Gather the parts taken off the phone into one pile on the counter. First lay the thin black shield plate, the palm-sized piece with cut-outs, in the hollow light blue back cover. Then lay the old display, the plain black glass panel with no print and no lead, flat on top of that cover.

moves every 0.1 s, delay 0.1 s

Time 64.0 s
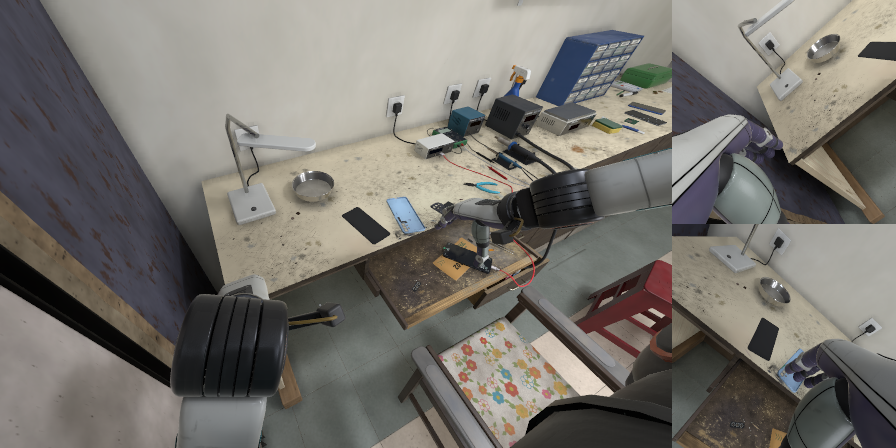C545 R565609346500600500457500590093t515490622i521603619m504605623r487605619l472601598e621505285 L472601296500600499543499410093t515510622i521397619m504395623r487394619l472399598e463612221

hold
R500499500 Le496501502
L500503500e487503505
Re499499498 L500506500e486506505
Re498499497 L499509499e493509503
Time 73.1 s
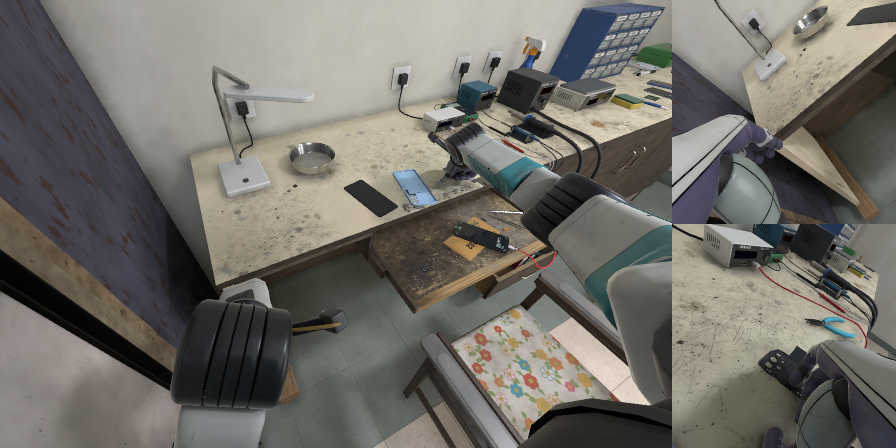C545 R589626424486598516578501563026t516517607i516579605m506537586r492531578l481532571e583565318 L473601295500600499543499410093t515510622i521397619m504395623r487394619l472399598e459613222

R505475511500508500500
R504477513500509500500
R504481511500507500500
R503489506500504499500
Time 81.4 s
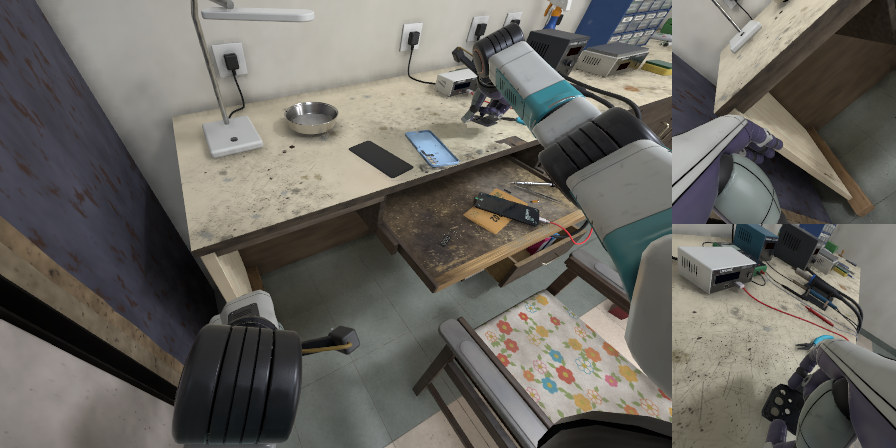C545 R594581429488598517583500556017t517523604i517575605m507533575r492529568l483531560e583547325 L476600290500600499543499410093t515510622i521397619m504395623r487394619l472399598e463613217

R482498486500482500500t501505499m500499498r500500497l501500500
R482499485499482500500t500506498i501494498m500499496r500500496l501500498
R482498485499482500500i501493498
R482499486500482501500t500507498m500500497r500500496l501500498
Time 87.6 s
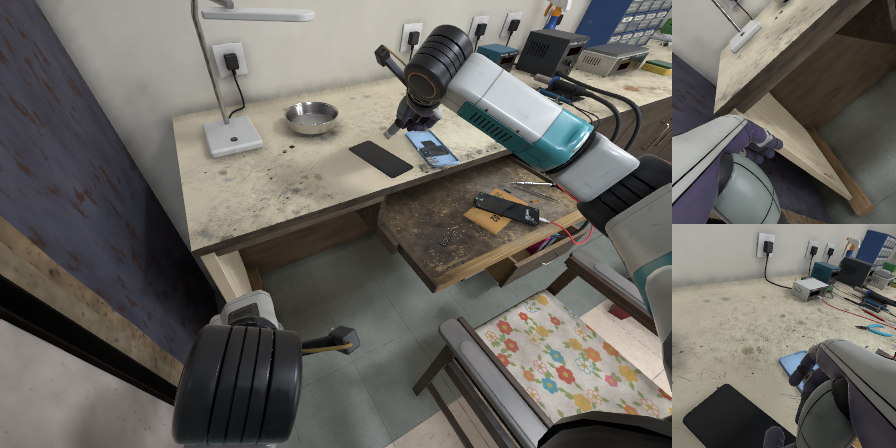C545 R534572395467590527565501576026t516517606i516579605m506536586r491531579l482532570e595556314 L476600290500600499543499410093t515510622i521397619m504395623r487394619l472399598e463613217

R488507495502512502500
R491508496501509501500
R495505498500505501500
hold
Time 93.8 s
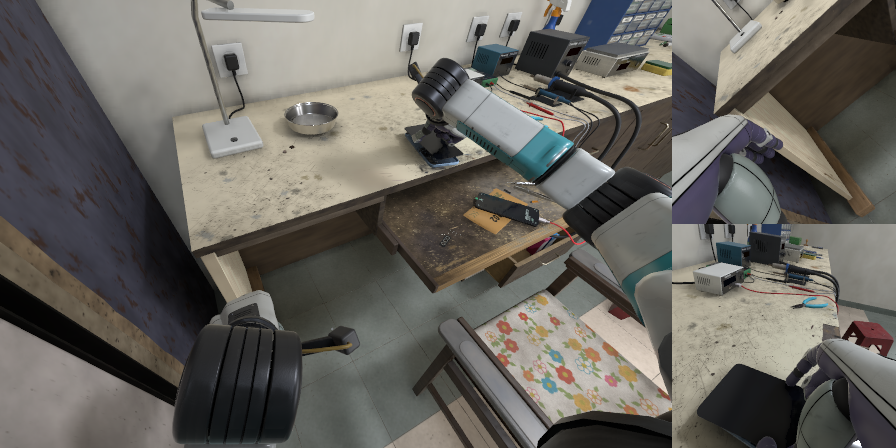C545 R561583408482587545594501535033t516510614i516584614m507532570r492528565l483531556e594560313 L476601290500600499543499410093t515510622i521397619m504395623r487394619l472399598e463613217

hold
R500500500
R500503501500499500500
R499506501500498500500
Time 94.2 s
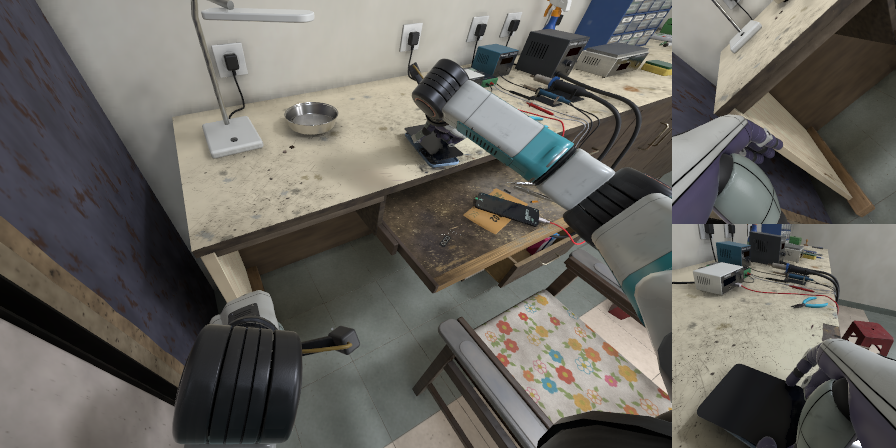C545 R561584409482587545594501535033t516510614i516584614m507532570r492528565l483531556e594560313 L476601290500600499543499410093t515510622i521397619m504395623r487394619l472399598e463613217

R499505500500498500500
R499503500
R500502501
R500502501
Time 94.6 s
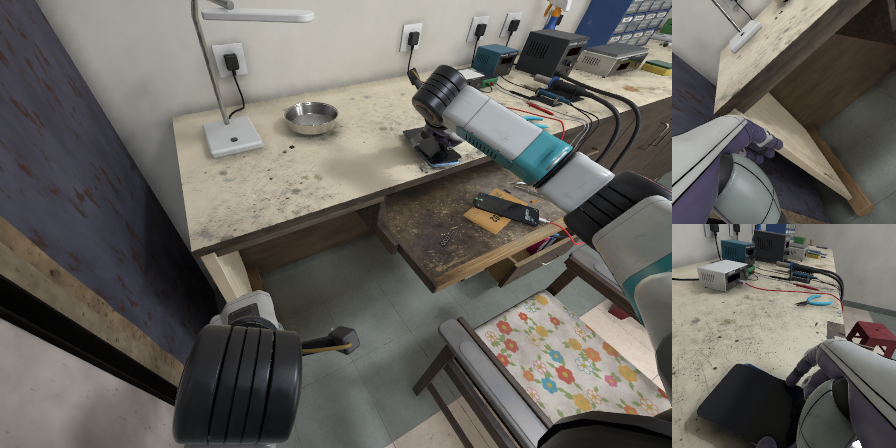C545 R560586409481587545593501537033t516510614i516584614m507532570r492528565l483531556e594561313 L476601290500600499543499410093t515510622i521397619m504395623r487394619l472399598e463613217

R500501500
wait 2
Rt500512498i501489498
R501498500t500504500i500496500r500500499l500500501
R501497500t500500501i500500501r500500501l499500500
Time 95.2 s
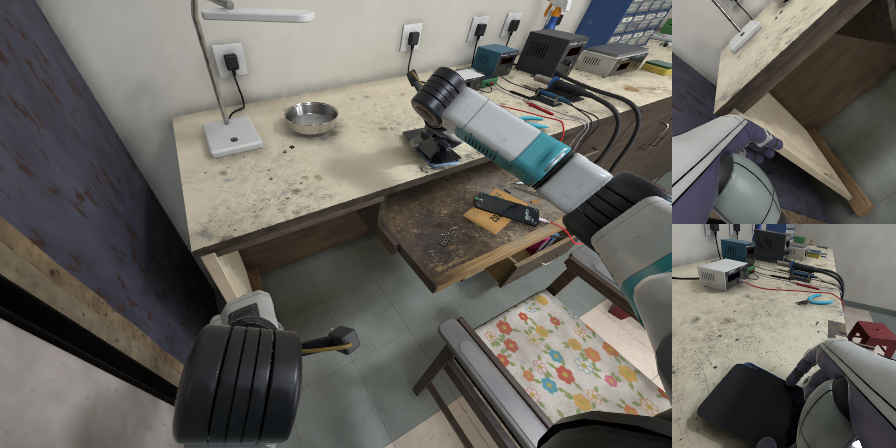C545 R560586409481587545593501537033t516510614i516584614m507532570r492528565l483531556e594561313 L476601290500600499543499410093t515510622i521397619m504395623r487394619l472399598e463613217

R500494499t500499502i500501502r499500500l501500500
R499490499r500500499l501500500
R499485498t500498502i500502502m500500505r500500503l500500503
R500477492m500502509r500500505l499500509e506490501
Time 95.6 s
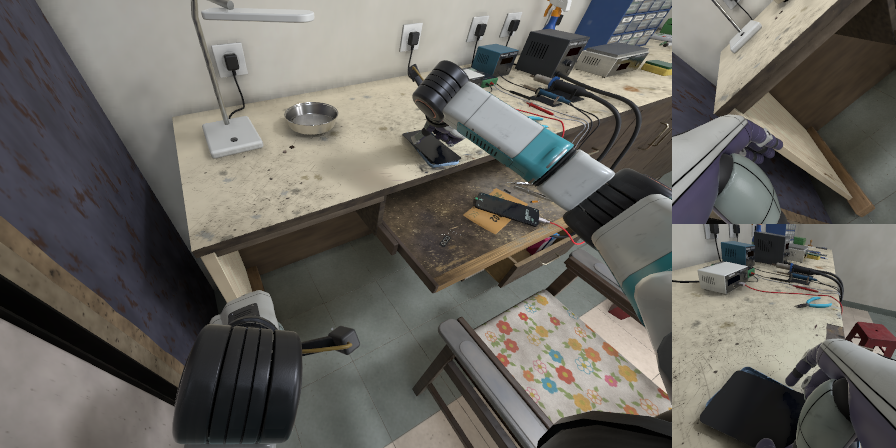C545 R560583409481587545593501537035t516509616i516585616m507533570r492528565l483531556e594560313 L476601290500600499543499410093t515510622i521397619m504395623r487394619l472399598e463613217

R501470486t499499500m500502509r500502508l499500507e510486500
R500466482i499501500m499503509r500502506l500500506
R500467482m499502507l500501506
R500472485m500502506r499502504l500502506
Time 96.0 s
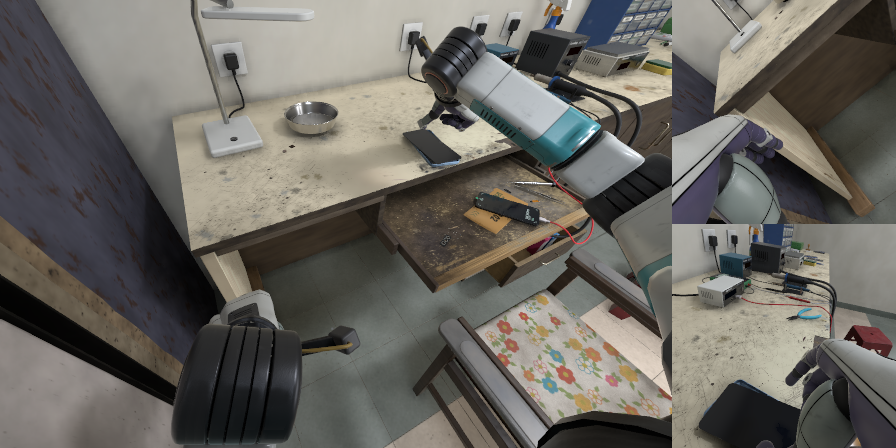C545 R560570403481587545593501537038t515508616i515587617m506535581r492530574l482530565e597555313 L476600290500600499543499410093t515510622i521397619m504395623r487394619l472399598e463613217

R501476488m500501504r499501503l500501502
R500480490l500501502
R501483491r500500501l500501502
R501490494
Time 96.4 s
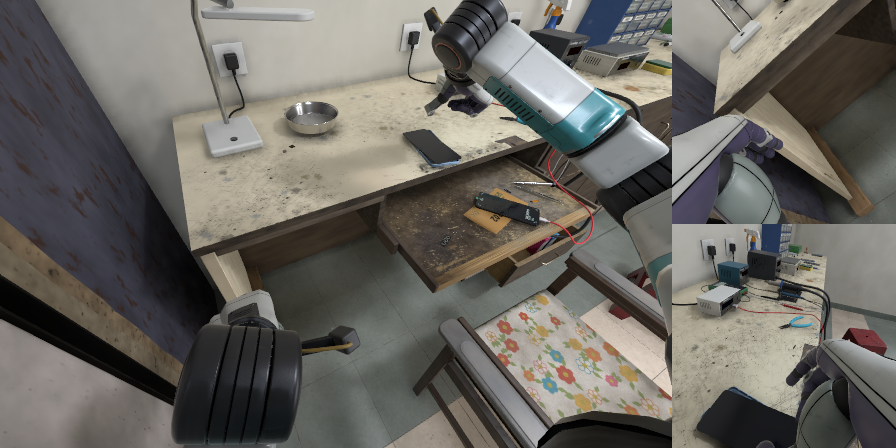C545 R561560398481587545593501537039t515508616i515587617m506536586r491531578l482532569e599552313 L476600290500600499543499410093t515510622i521397619m504395623r487394619l472399598e463613217

hold
hold
hold
hold
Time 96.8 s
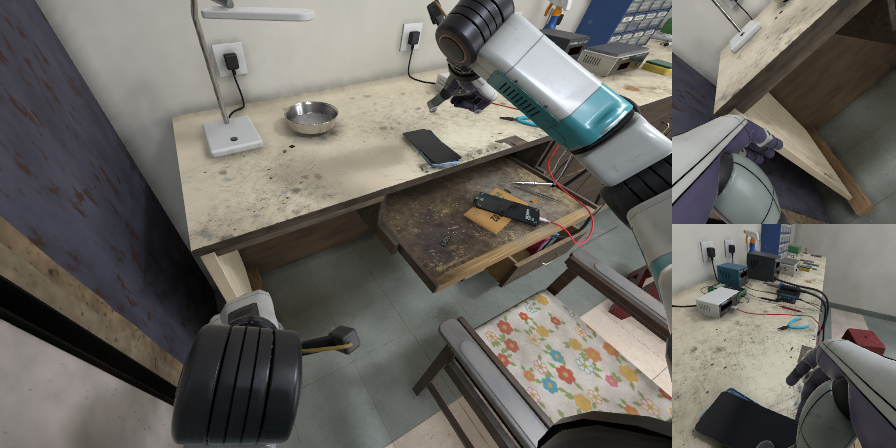C545 R561559397481587545593501537039t515508616i515587617m506536586r491531578l482532570e599551313 L476600290500600499543499410093t515510622i521397619m504395623r487394619l472399598e463613217

R500499500
hold
hold
hold
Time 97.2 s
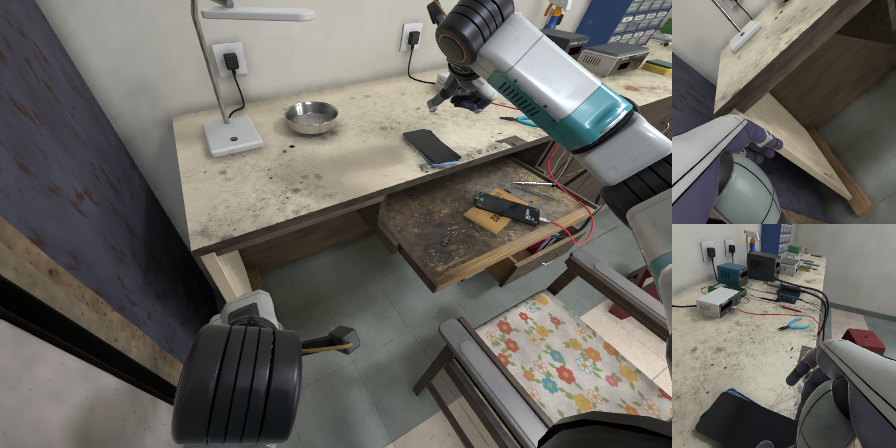C545 R561559397481587545593501537039t515508616i515587617m506536586r491531578l482532570e599551313 L476600290500600499543499410093t515510622i521397619m504395623r487394619l472399598e463613217

hold
hold
hold
hold
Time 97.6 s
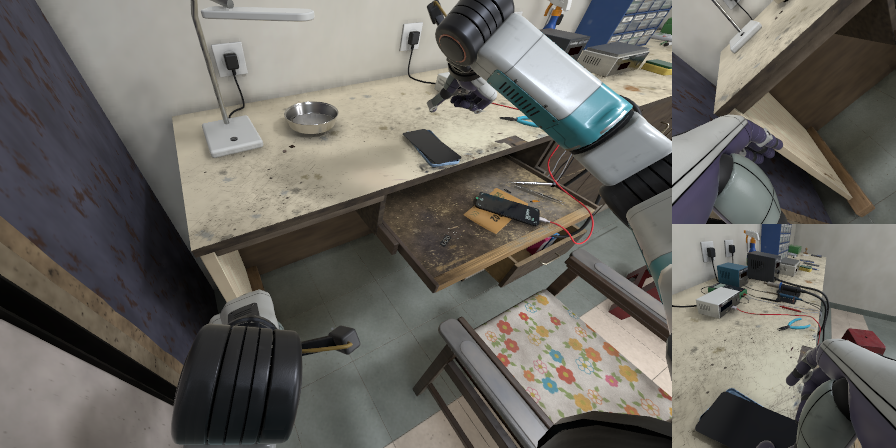C545 R561559397481587545593501537039t515508616i515587617m506536586r491531578l482532570e599551313 L476600290500600499543499410093t515510622i521397619m504395623r487394619l472399598e463613217

done
